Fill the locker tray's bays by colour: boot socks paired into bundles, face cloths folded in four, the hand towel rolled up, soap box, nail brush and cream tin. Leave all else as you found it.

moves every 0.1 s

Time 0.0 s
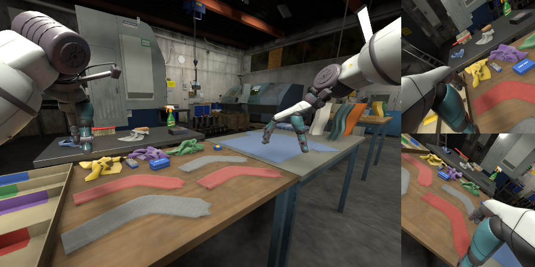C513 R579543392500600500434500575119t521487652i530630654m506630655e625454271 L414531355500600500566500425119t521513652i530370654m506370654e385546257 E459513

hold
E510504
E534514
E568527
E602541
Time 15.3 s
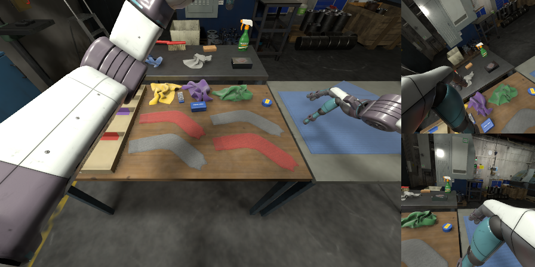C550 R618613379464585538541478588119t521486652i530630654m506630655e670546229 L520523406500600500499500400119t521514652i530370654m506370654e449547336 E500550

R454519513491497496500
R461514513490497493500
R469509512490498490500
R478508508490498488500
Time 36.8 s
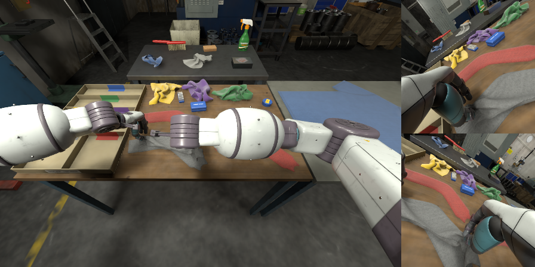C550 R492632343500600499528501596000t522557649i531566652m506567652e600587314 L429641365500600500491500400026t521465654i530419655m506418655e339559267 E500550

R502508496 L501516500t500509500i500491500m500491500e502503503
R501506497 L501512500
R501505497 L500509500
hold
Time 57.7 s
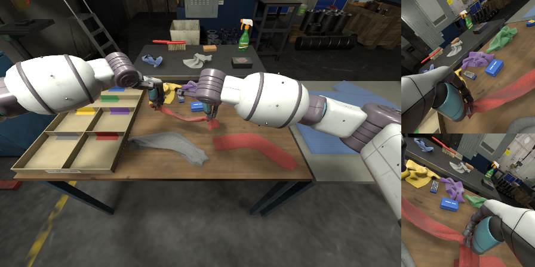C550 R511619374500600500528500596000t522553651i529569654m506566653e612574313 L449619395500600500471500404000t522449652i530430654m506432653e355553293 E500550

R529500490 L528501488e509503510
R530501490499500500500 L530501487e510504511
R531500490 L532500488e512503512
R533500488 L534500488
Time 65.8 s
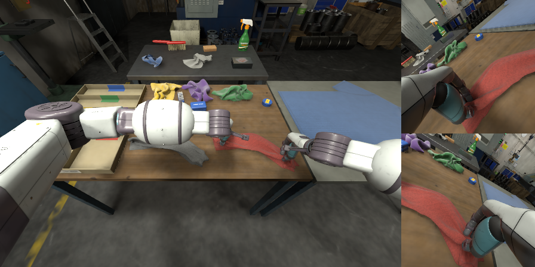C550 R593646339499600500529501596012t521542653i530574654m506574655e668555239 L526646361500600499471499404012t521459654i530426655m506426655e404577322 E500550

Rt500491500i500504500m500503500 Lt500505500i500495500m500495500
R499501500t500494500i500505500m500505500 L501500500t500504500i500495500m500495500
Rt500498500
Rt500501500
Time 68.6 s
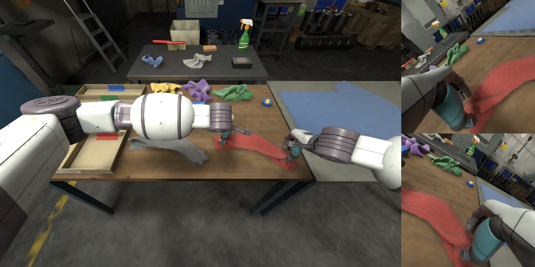C550 R593638338499600500529500596044t521526653i530590655m506590655e669553237 L527638361500600499471499404044t522475654i530410655m506410655e404574323 E500550

R500489500500495500500 L499480499
R500495500500490500500 L496484499
R499498500500486500500 L494485501
R500499499500483500500 L491486503
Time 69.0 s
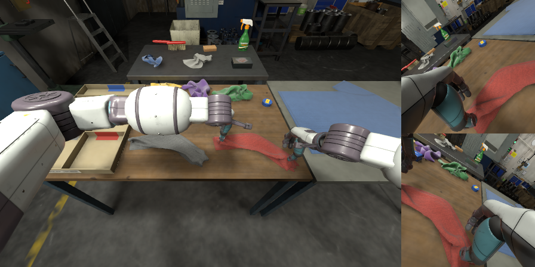C550 R593636338500600500514500599044t521526653i530590655m506590655e669550234 L525632361500600499471499404044t522475654i530410655m506410655e402571323 E500550

R500500498500482500500 L488486503
R501500498500482500500 L484487503e486488497
R501500498500482500500 L481487503
R501500498500483501500 L478488503
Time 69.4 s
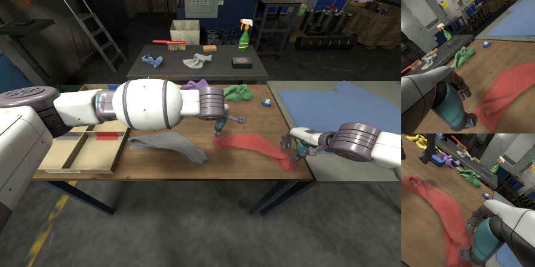C550 R593636337501600500489500599044t521526653i530590655m506590655e670547230 L518626363500600500471500404044t522475654i530410655m506410655e396566322 E500550

R501501498500483501500 L475488502
R501501498500482501500 L472489502
R502500498500482500500 L470490504e474488488
R501499498500483500500 L467492504
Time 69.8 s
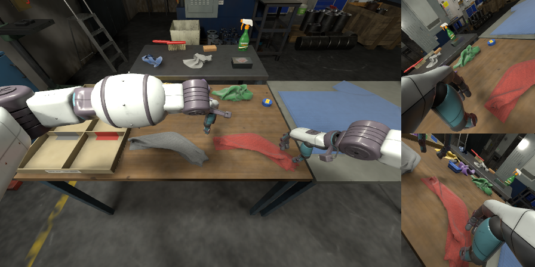C550 R594637336501600500464500593044t521526653i530590655m506590655e671545227 L507622364500600500471500404044t522475654i530410655m506410655e386563318 E500550

R501499498500483500500 L464493504
R501500498500482501500 L461494505
R501500498500482501500 L460494505e468489479
R502500498499483500500 L457495505
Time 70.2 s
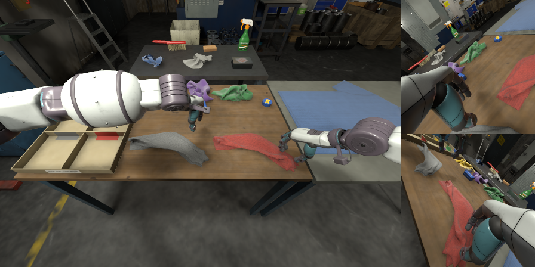C550 R594636335500600500443500582044t521526653i530590655m506590655e671544226 L492619365500600500471500404044t522475654i530410655m506410655e374560310 E500550

R502499498499483500500 L455496505
R502499498500486500500 L460499504
R501500499500489500500 L470500503
L484500502
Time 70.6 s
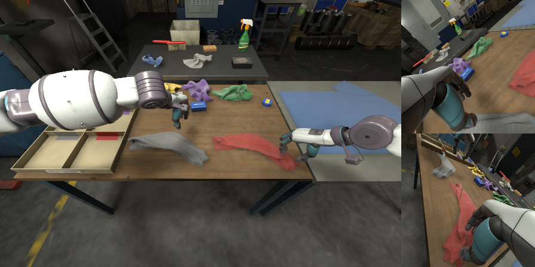C550 R595636335501600501429500570044t521526653i530590655m506590655e671544227 L477619367500600499471499404044t522475654i530410655m506410655e362557300 E500550

hold
hold
hold
hold
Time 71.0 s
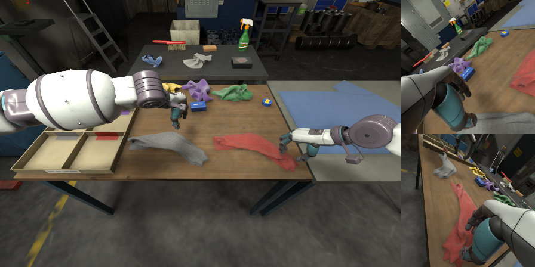C550 R595636335501600500428500570044t521526653i530590655m506590655e671544227 L477619367500600499471499404044t522475654i530410655m506410655e361557299 E500550

hold
R500505499m500501500
R500511498t500499500i500501500
R500515497500500501500
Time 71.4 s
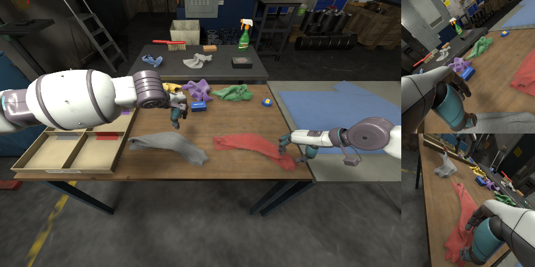C550 R595639334501600500428500570045t521525653i530591655m506591655e671545228 L477619367500600499471499404044t522475654i530410655m506410655e361557299 E500550

R499515498t501498500i500501500m500501500
R499515499i500501500
R500514499
R500508500
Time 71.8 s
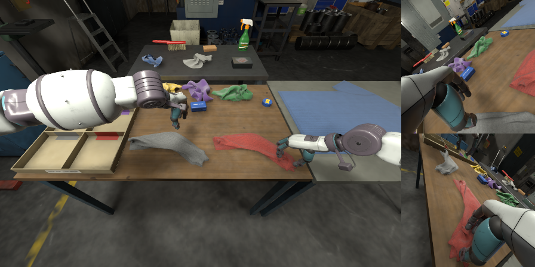C550 R595645334500600500429500570047t522524653i530592655m505592655e670547229 L477619367500600499471499404044t522475654i530410655m506410655e361557299 E500550

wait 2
R500500500
hold
R500501500
R500502500
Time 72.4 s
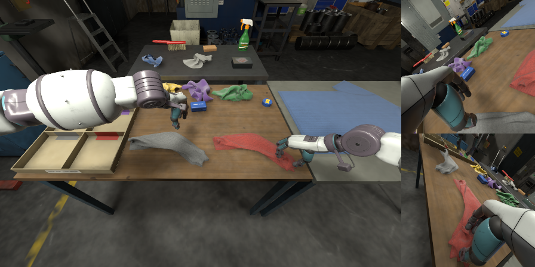C550 R595645334500600500429500570047t522524653i530592655m505592655e670547229 L477619367500600499471499404044t522475654i530410655m506410655e361557299 E500550

R500503500
R500503500
R500503500
R500503500
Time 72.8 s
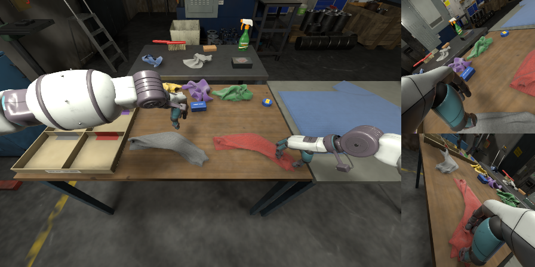C550 R594646334500600500429500570047t522524653i530592655m505592655e670547229 L477619367500600499471499404044t522475654i530410655m506410655e361557299 E500550

R500504499
R500504499
R500504500
hold
Rt500501500
Rt500507499i500496500m500498500
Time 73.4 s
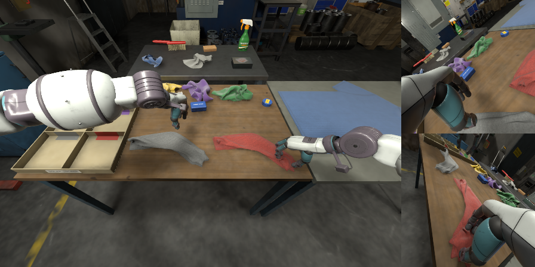C550 R594647334500600501429499570047t522524653i530591654m505591654e670548230 L477619367500600499471499404044t522475654i530410655m506410655e361557299 E500550

Rt501513498i500492499m500496499
R501503499t501516497i500490498m500495499
Rt501520495i500486497m501492498
Rt501514497
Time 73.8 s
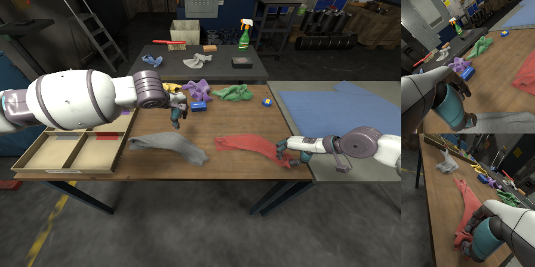C550 R594647334499600501429499570021t523541650i530581653m506585653e670548229 L477619367500600499471499404044t522475654i530410655m506410655e361557299 E500550

Rt501513497i500490498m500493499
R500502500t500506499i500494499m500495500
R500502500t500500501i500497500m500497501
R501503500t499496502i500499501
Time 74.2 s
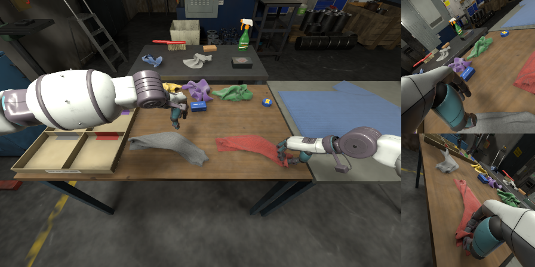C550 R594647334500600501428499570007t523549649i530575652m506579652e670548230 L477618367500600499471499404044t522475654i530410655m506410655e361557299 E500550

Rt499495502i500501501
Rt499495502i500502501m500500501
Rt500496501
Rt500494501i500504501m500501501
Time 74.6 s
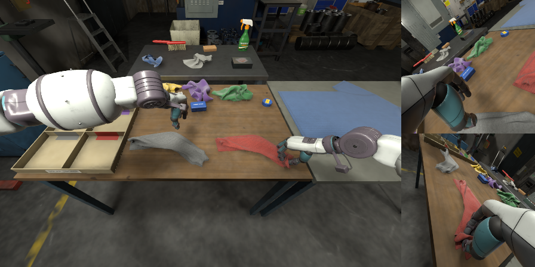C550 R594647334500600501428499570013t522543651i530575653m506579653e670548230 L477619367500600499471499404044t522475654i530410655m506410655e361557299 E500550

Rt499495502i500506502m500503502
Rt500500501i500504501m500502501
Rt500505499i500500501m500500501
R500503500t501508498i500497500m500498500
Rt501513496i500493498m500496499
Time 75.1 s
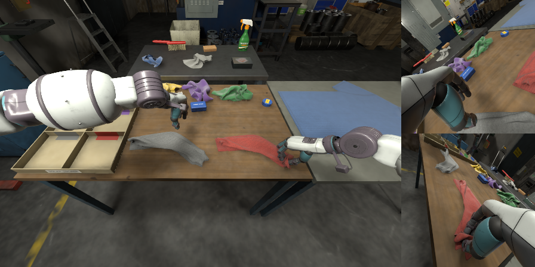C550 R594647334500600501428499570012t522544651i530576654m506579654e670548230 L477619367500600499471499404044t522475654i530410655m506410655e361557299 E500550

Rt501516495i500491497m500495498
Rt502518494i500489496m500494498
Rt502517493i500488496m500495498
R501503499t502517493m500495499
Rt502518493i499487496m500495499
hold
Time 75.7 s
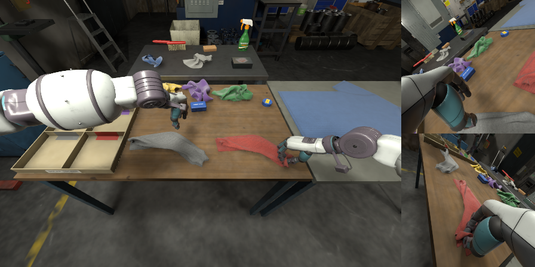C550 R594647334499600501429499570003t522550650i529574653m506574653e670548230 L477618367500600499471499404044t522475654i530410655m506410655e361557299 E500550

Ri499486495m500495498
Rt502519492i500485495m500494498
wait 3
R501499500t502520492
R501497500
R501492501
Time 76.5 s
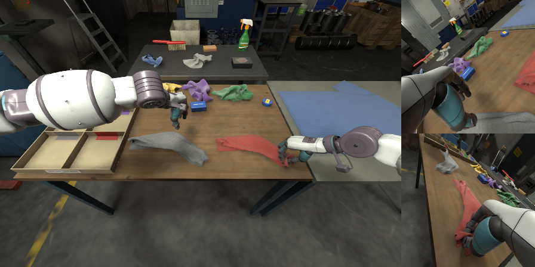C550 R594646334500600500429499570002t522550651i530574654m505572653e670547229 L477619367500600499471499404044t522475654i530410655m506410655e361557299 E500550

R500488502i499484494m501494498
R499485503t502520492
R497486503
R496487504498500498500t502521492
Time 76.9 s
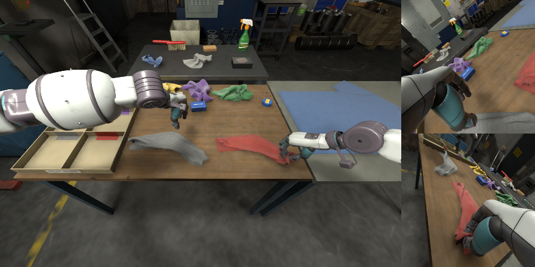C550 R594641335500600500429500570002t522550651i529574653m506572653e670546229 L477618367500600499471499404044t522475654i530410655m506410655e361557299 E500550

R495487505496500496500
R494487507495499495500
R493488508495499495500i500483494 L500501500
R492488509495500494500t502521491m500494498
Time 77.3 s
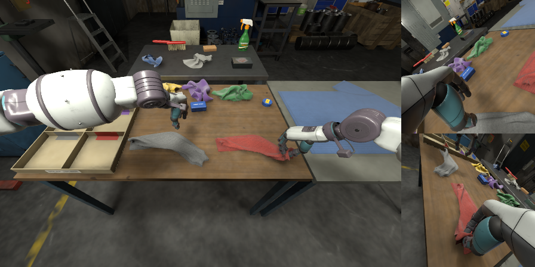C550 R592636337506600494428508569002t522550651i529574654m506572653e670548233 L477619367500600499471499404044t522475654i530410655m506410655e361557299 E500550

R491489508495500494500
R492491507495500495500
R493494506496500497500t502522491
R496497503498500498500i500483494
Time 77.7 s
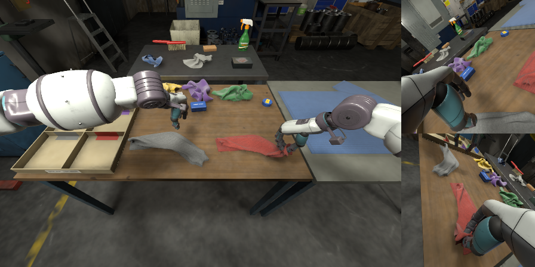C550 R589632340512599488429517569002t522550652i529573654m506571653e668552241 L477619367500600499471499404044t522475654i530410655m506410655e361557299 E500550

hold
hold
Ri500483494m500494498
hold
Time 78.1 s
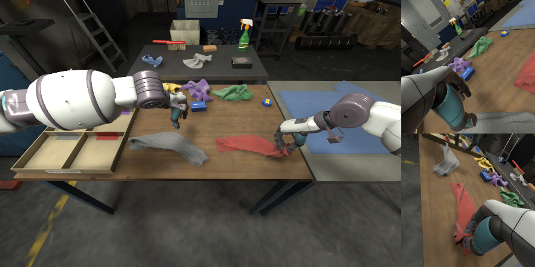C550 R589632340513598488429518568002t522550652i529573654m506571653e668552241 L477619367500600499471499404044t522475654i530410655m506410655e361557299 E500550

R499500502499500499500t502523490m501494497
R496499505498500498500i500483493m501494497
R492498510497500497500
R488498513496500495500
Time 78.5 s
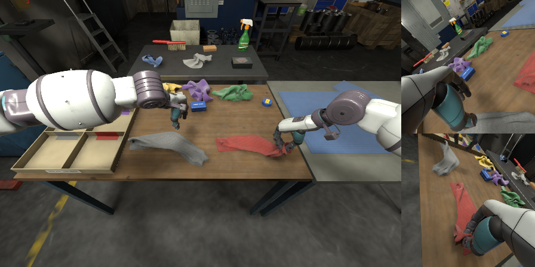C550 R587632342515598485430521568002t522549652i529572654m506571653e667554245 L477619367500600499471499404044t522475654i530410655m506410655e361557299 E500550

R487499514494501494500
R486499514494501494500
R485500514494500494500
R485501513494500494500t503524490
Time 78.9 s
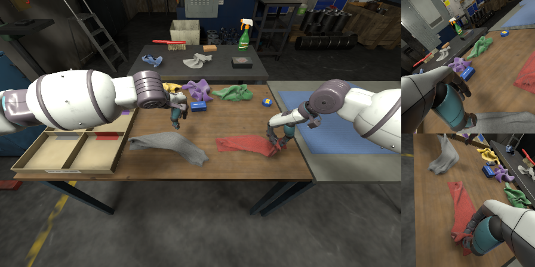C550 R582631347522595477432532566002t522549652i529572654m506571653e662559257 L477619367500600499471499404044t522475654i530410655m506410655e361557299 E500550

R484503513495500494500e484508533
R485505514495500494500
R485507514495500494500
R485509514495500494500
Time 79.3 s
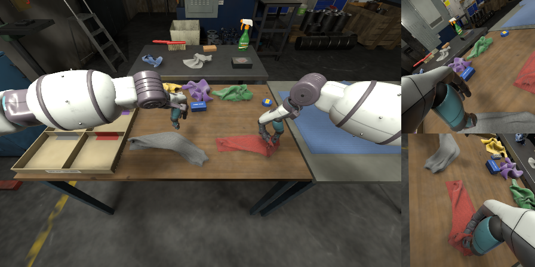C550 R577633352530591470435542564002t522549652i529572654m506571653e655563271 L477619367500600499471499404044t522475654i530410655m506410655e361557299 E500550

R486510513495499494500
R488511511495499494500
R490513509495500495500
R491514508496500495500
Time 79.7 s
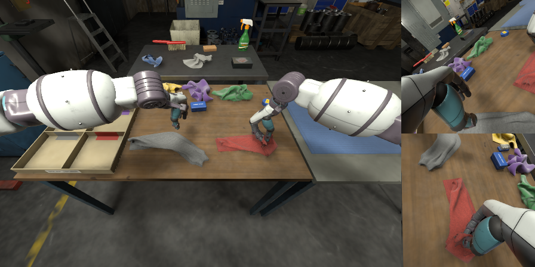C550 R572637356537586464439551560002t522549652i529572654m506571653e648567281 L477619367500600499471499404044t522475654i530410655m506410655e361557299 E500550

R492514506496500496500
R494512505497500496500
R497508503
hold
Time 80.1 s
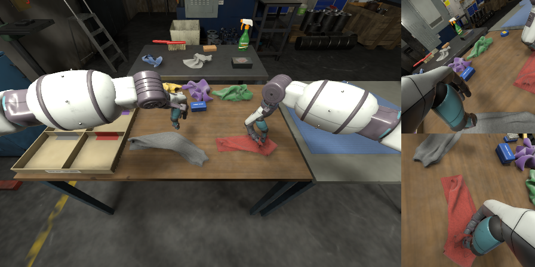C550 R570642358541582460442557558002t522549652i529572654m506570653e643570287 L477619367500600499471499404044t522475654i530410655m506410655e361557299 E500550

hold
hold
R502500499t502519493i501487496m500496499
R503500498t501516495i501489497m500497499
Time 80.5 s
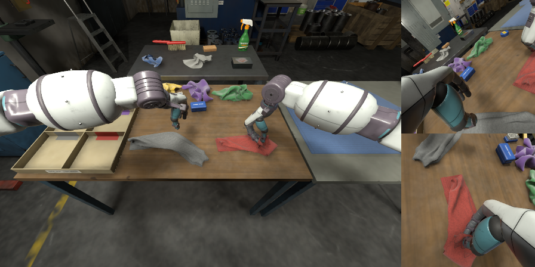C550 R570642358541582460442557558002t522549652i529572654m506570653e643570287 L477619367500600499471499404044t522475654i530410655m506410655e361557299 E500550

R504498496t501510497i500493498m500499500
R504497495t500501499i499497499m500501500
R503496497t499491501i500504500m500506501
R501495499t499494501i500501501m500502501
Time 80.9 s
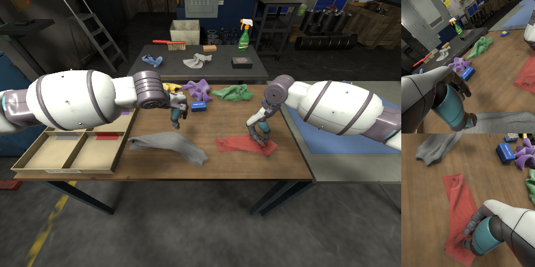C550 R571641357541582460441557558006t522546653i530573654m506573654e644569285 L477619367500600499471499404044t522475654i530410655m506410655e361557299 E500550

R498492503t499492501i500504501m500504501
R495489506t500497500i500501500m500501500
R492486508t500495500i500504500m500504500e494493511
R492484508t500501500i500500499m500500499
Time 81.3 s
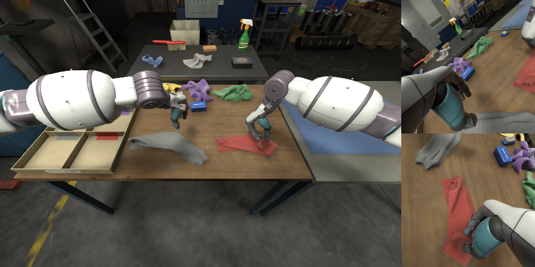C550 R570637359541582460442557558017t521539653i530576655m506577655e643567287 L477619367500600499471499404044t522475654i530410655m506410655e361557299 E500550

R495485506502498503500t500498500i500503500m500503500
R498487502504497506500t500499500i500501500m500501500
R503489498507495510500t500495500i500505500m500504500
R505490495509494513500t500499500i500501500m500501500
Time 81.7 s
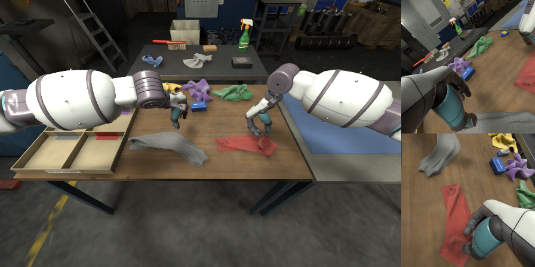C550 R568631360536587466435549558022t521537653i530579655m506579654e646565285 L477619367500600499471499404044t522475654i530410655m506410655e361557299 E500550

R507490493511494514500t500497500i500504500m500504500
R508491492511494514500t500499500i500501500m500501500
R510492491510493514500t500495500i500504500m500504500
R511493490510493514500t501499500i500501500m500501500
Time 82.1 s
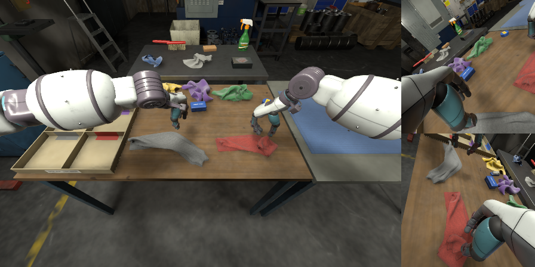C550 R571628358521596483422527557028t521534653i530582655m506582654e655563270 L477619367500600499471499404044t522475654i530410655m506410655e361557299 E500550

R512495487510493514500t501496500i500504500m500504500
R514496487510494514500t500499500i500501500m500501500
R513498487508495512500t500496500i500504500m500504500
R511498491506496509500t500493500i500506500m500506500
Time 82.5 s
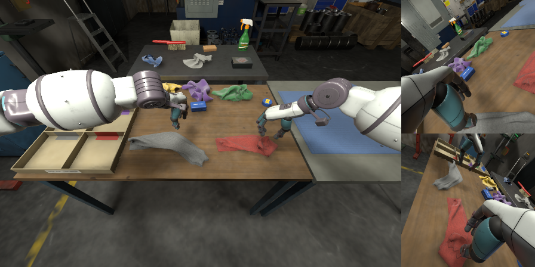C550 R575626354505600497415505552034t521531653i530585655m506585654e663560255 L477619367500600499471499404044t522475654i530410655m506410655e361557299 E500550

R506500494503498505500t500490500i500509500m500509500
Rt500491500i500509500m500509500
hold
hold
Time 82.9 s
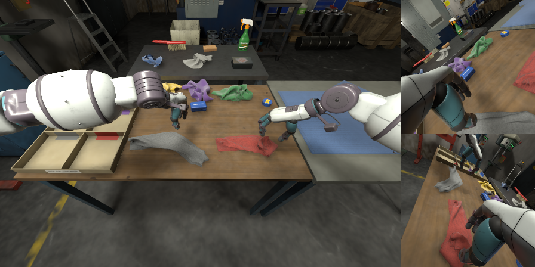C550 R576626352500600500414500551055t521521653i530596655m506596654e664558250 L477619367500600499471499404044t522475654i530410655m506410655e361557299 E500550

hold
hold
R504504499501502502500t500502500i500498500m500498500
R507509497503505504500t500506500m500499500
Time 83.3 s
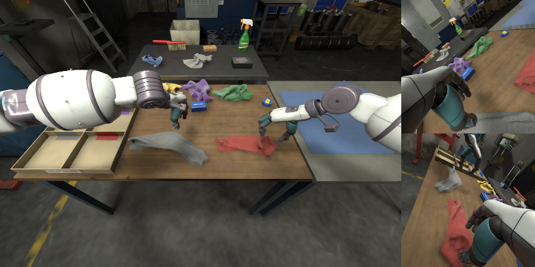C550 R577627352499600501415498552054t521521653i530595655m506596654e665558250 L477619367500600499471499404044t522475654i530410655m506410655e361557299 E500550

R511515493504508506500t501514498i500493499m500496499
R512518490505510507500t500503500i500498500m500498500
R512519491506511508500t500502500i500496500m500495500
R509518493506511507500t500501501i500496501
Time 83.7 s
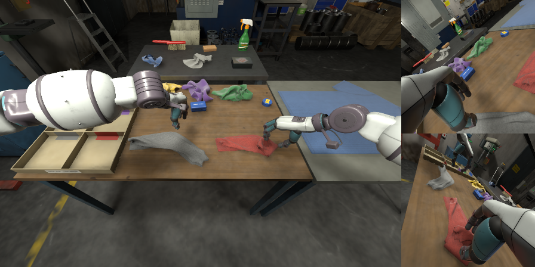C550 R581634349490599509423486563043t521528653i530591654m506592654e668555240 L477619367500600499471499404044t522475654i530410655m506410655e361557299 E500550

R504517496504507505500t500503500m500496500
R501517499502503502500t500503500i500495500m500496500
R500518501m500496501
R500517502i500497499m500500501
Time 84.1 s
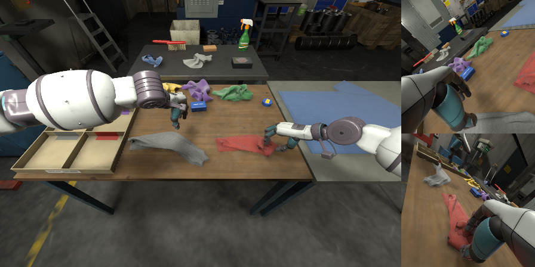C550 R581641349487598512427483566034t522531653i530585655m506587655e668556237 L477619367500600499471499404044t522475654i530410655m506410655e361557299 E500550

R500513502t500506499i500494499m500499500
R500508502t500501500i500499500m500498500
R500504501t500502499i500499500m500497499
Rt500497501i500503501m500498500
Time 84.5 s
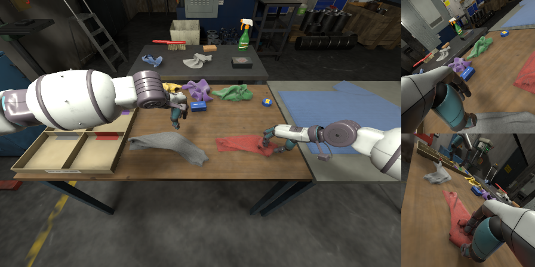C550 R581644350487598512427483566029t522534653i530583654m506585654e668558239 L477619367500600499471499404044t522475654i530410655m506410655e361557299 E500550

hold
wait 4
R500501501
R500503501
R499504500
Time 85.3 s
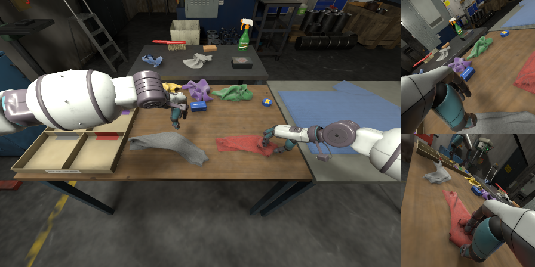C550 R581645350487598512427483566033t522531654i530584655m506585655e667558239 L477619367500600499471499404044t522475654i530410655m506410655e361557299 E500550

R499504500
R499503500
R500503500
R500503500i500500499
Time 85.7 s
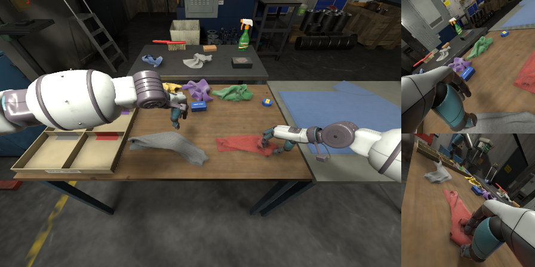C550 R581645350487598512427483566033t522531654i530584655m506584655e667559239 L477619367500600499471499404044t522475654i530410655m506410655e361557299 E500550

hold
hold
R500503500t500503499i500501500
Rt500507498i500498500m500498499
Rt501513497i500494499m500496499
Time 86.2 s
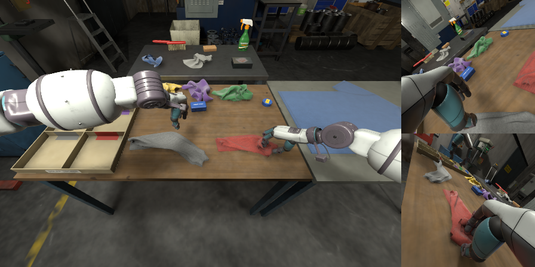C550 R581646350487598512427482566027t522535652i530583654m506583654e667559239 L477619367500600499471499404044t522475654i530410655m506410655e361557299 E500550

Rt501517496i500490498m500494499
R500502500t501517495i500489497m500494498
R500503500t501510497i500493498m500496499
Rt500501500i500497500
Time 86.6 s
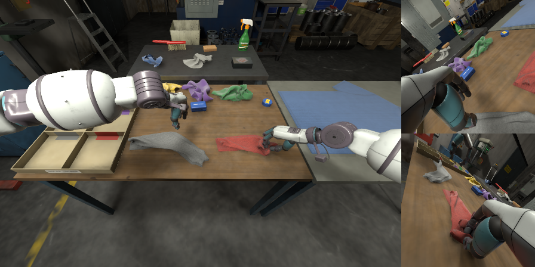C550 R581646350487598512427482566007t522550649i530576652m506578652e667559239 L477619367500600499471499404044t522475654i530410655m506410655e361557299 E500550

Rt500496502i500500501m500500501
R501503499t500495502i500501501
Rt500495502m500500501
Rt500496502i500502501
R500504500t500496502m500500501
hold
